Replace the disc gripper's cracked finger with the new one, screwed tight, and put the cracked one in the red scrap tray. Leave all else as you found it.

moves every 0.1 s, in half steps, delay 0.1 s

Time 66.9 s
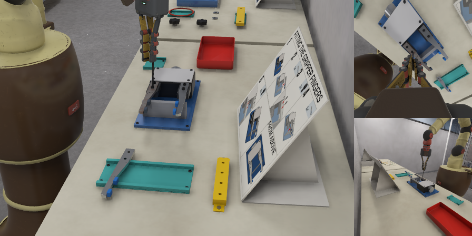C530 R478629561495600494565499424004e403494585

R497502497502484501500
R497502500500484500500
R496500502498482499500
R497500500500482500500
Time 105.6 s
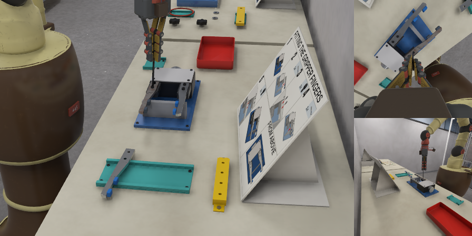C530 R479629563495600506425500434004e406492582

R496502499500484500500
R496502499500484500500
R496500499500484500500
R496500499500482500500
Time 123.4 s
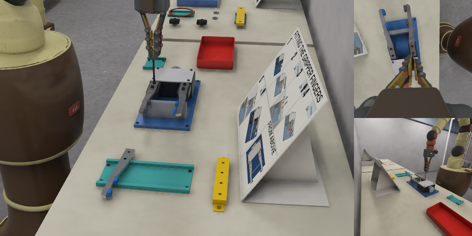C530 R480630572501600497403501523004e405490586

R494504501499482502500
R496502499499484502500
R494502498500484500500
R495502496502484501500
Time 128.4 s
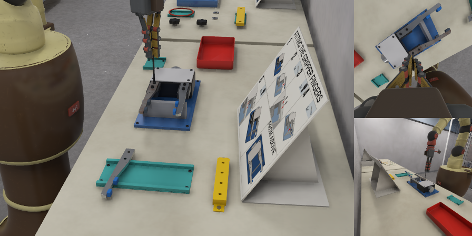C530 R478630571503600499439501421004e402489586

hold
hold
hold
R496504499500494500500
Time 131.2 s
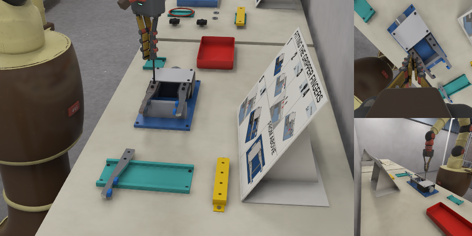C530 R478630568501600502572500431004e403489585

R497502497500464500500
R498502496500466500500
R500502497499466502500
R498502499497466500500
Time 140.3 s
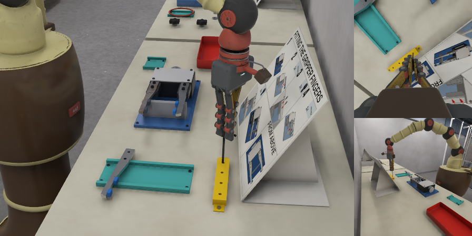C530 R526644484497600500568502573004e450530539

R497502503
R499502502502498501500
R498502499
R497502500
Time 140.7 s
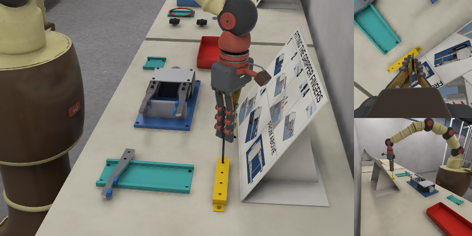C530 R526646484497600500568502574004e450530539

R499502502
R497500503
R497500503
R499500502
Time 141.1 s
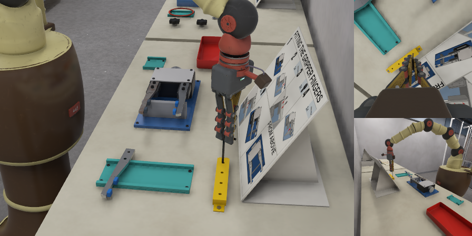C530 R526647484497600500568502574004e450531538

hold
R500498503
R500498503
R499500502
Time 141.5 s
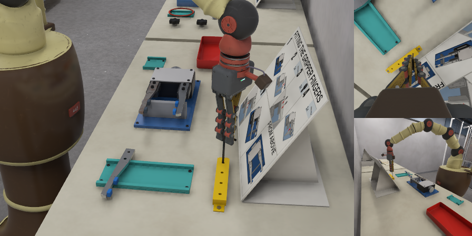C530 R526647484496600500568502574004e451532538

Re517486488
R497502503
Re518484491
R499496502
hold
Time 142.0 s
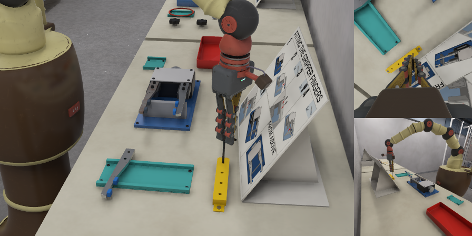C530 R526647484496600500568502574004e451532538

hold
hold
hold
hold
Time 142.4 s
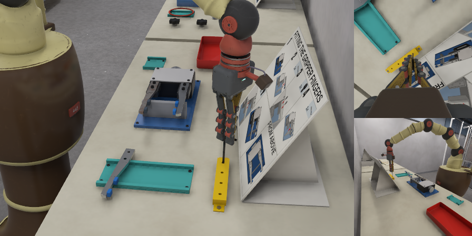C530 R527647484496600501568502574004e451532538

R499496502500500500514
hold
hold
hold
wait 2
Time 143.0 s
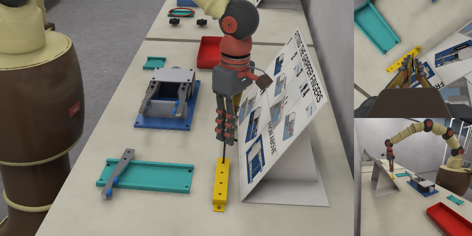C530 R527647484496600501568502574010e451532538

hold
hold
R497494503
R497486503
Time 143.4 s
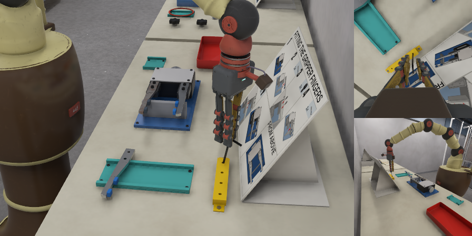C530 R527647484496600501568502574020e451532538

R499474502
R499464502
R497462503500502500500
R497466503500506500500
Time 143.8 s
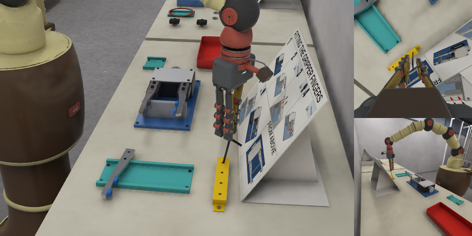C530 R527642484497600500568502574020e450530539

R497472503500510500500
R495478506500516500500
R492480509498522499500
R489480514498526499500
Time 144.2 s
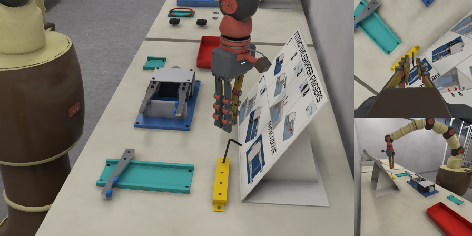C530 R526637484497600501574502567020e448527540

R486478520498528499500
R481482526498530499500
R480482530498534499500
R476484535500536500500
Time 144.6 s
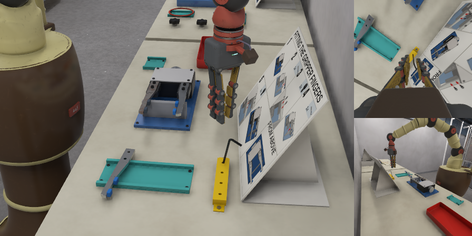C530 R523634489498600500587502549020e445521543

R475486537500538497500
R475488537500538497500
R475490537500538500500
R478492536500538500500
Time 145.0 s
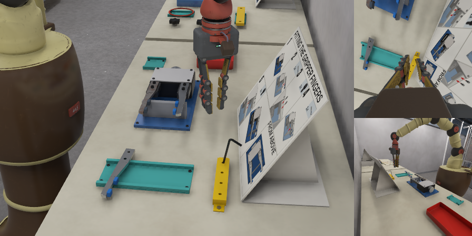C530 R518632496500600500597500522020e440514548

R481496536500538500500
R479496535500540500500
R479494535500540500500
R480492538500538500500
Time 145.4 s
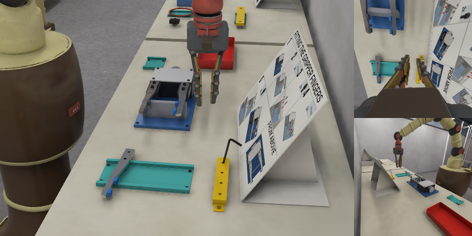C530 R514631503500600499600500493020e437510552

R480492538502538501500
R481494536502538501500
R481496536500538500500
R480494538500538500500
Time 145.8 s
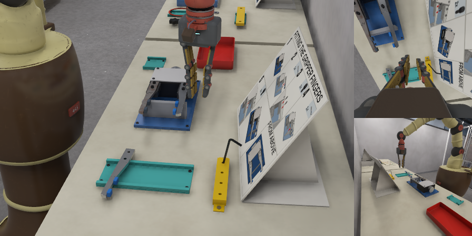C530 R510631511500600499594500465020e433506557

R477494541500538500500
R479496542500538500500
R480496540502538501500
R480496540502538501500
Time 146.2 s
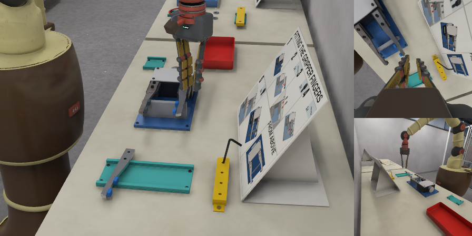C530 R506630520500600499580500439020e429502562

R478496539500538500500
R478496539501538498500
R480496538501538498500
R478498536502538501500
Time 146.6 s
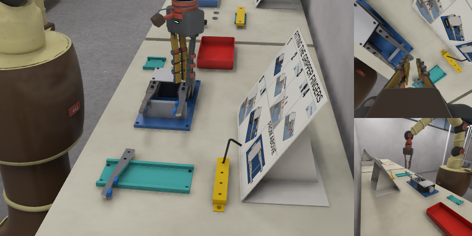C530 R501630529500600500559500419020e425499566

R478500536502538501500
R480500538500538500500
R477500541500538500500
R477500538500540500500
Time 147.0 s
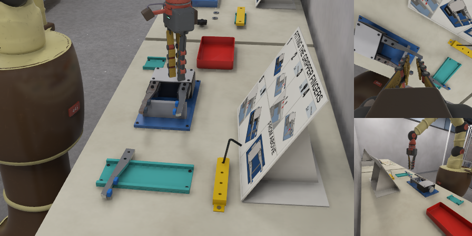C530 R498631536500600500537500407020e422497570

R476502535503540500500
R479504535503538500500
R479506535502538501500
R478506539500538500500
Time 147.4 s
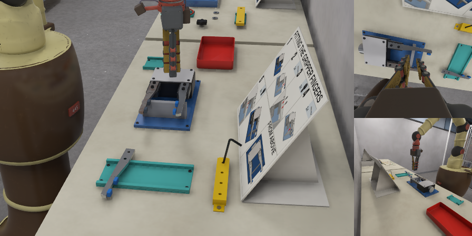C530 R493632545500600500504500400020e419495574

R477506541500538500500
R477506538500538500500
R481506536501538498500
R478510536503538500500
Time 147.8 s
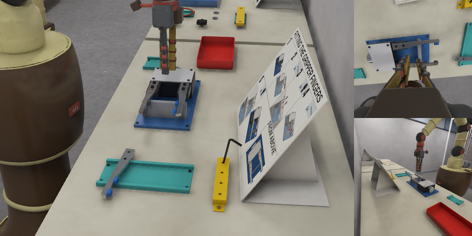C530 R489634553500600499476499403020e416494578

R479510535502538501500
R479510532500536500500
R482508529500534500500
R482508529501530498500
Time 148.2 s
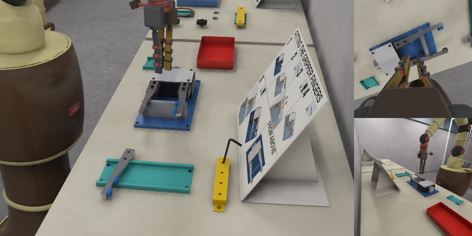C530 R485637561500600500450500413020e414493580

R485510524501528498500
R485516521502526501500
R486520520502524501500
R488522518501520498500
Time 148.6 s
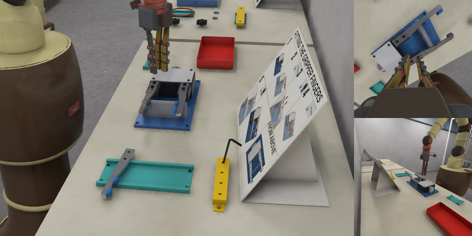C530 R482640566499600500433500426020e414493582

R487520515501518498500
R487518513500516500500
R490516510500512500500
R492512506500510500500
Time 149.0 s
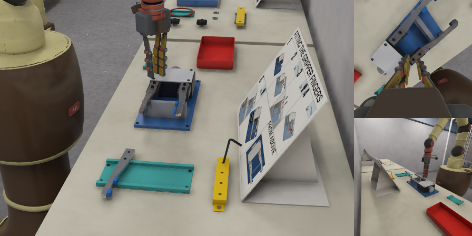C530 R480645570500600500424500435020e415495583

R493508502
R494502501501504498500
Re528488494
R497496500500500500500
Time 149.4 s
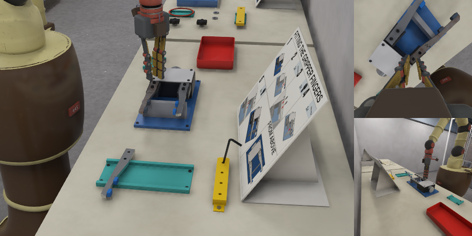C530 R479647570500600500421500439020e416495583

hold
hold
hold
R498498493500512500495
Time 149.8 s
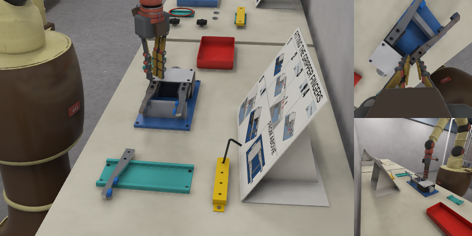C530 R479647571500600500421500438020e417494583

R500502487500526500500
R500506487500534500500
R500510490500534500505
R498512496500522500500
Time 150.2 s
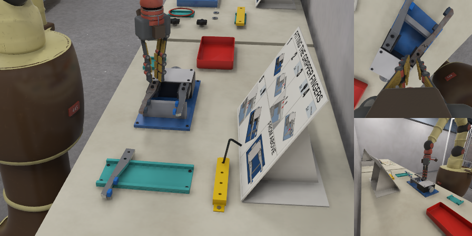C530 R480648569499600500411500455017e419495582

R497510500
R497504500
hold
hold
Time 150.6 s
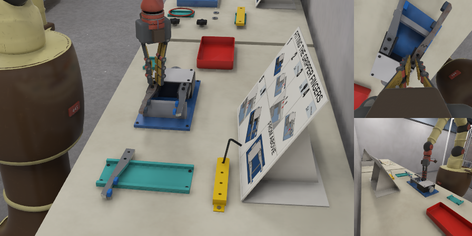C530 R480650568499600500408500460015e421496581

hold
hold
R497498500500500500493
Re513494497
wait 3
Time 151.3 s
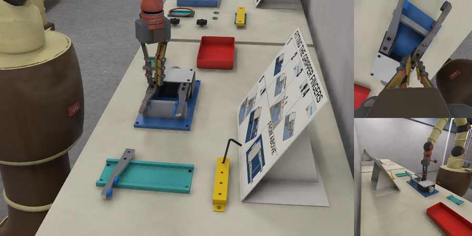C530 R480651569499600500408499460011e421496581

hold
hold
R497496497501500498497
hold
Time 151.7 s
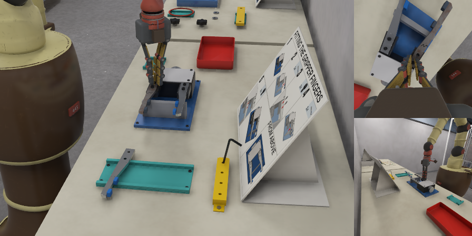C530 R480651569499600500408500460008e421496581

R497496497498500499500
hold
hold
hold
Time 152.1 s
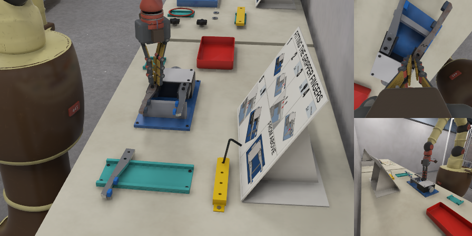C530 R480651569500600500408500460008e421496581

hold
R497496497500490500500
R498498496500476500500
R500498497500464500500
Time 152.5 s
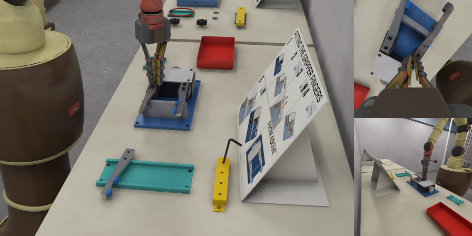C530 R480651569500600500410500456007e421496581

R498498499500452500500
R498498499500440500500
R500498500499430502500
R500498500499426502500
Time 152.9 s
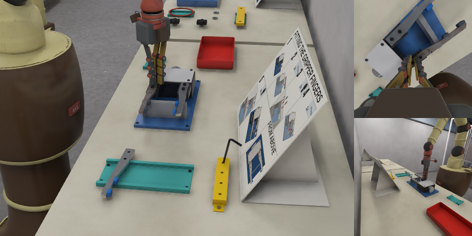C530 R480651569500600501433501426007e421496581

R499498502500426500500
R499498502500426500500
R499498502500426500500
R499498502500426500500
